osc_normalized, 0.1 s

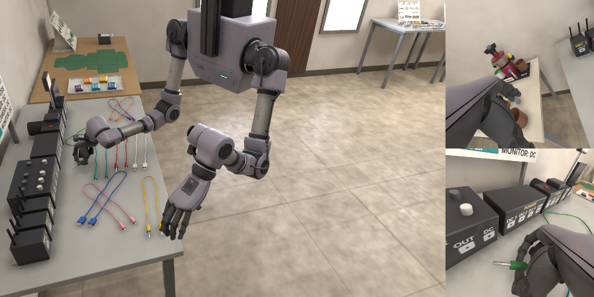R 501 -368 41, 33 14 -93, -4 -99 -16, 2, tips 14 33 108, 22 55 109, 5 45 63, -12 43 56, -28 40 51. L 521 321 262, 0 0 -100, -100 0 0, 96, tips 15 12 123, 26 -106 124, 5 -106 125, -16 -106 122, -40 -102 103. Base. Camera 900 760 897, -63 -53 -57, -67 74 6

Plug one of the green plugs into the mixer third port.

[0.024, 0.032, 0.004, 0.017, 0.008, -0.067, 1.00, 0.000, 0.000, 0.000, 0.000, 0.000, 0.000, 0.000, 0.000, 0.000, 0.000, 0.000, 0.000, 0.000, 0.000, 0.000, 0.000, 0.000, 0.000, 0.000, 0.000, 0.000, -1.00, 0.000, 0.000, 0.000, 0.000, 0.000, 0.000, 0.000, 0.000, 0.000, 0.000, 0.000, 0.000, 0.000, 0.000, 0.000, 0.000, 0.000, 0.000]
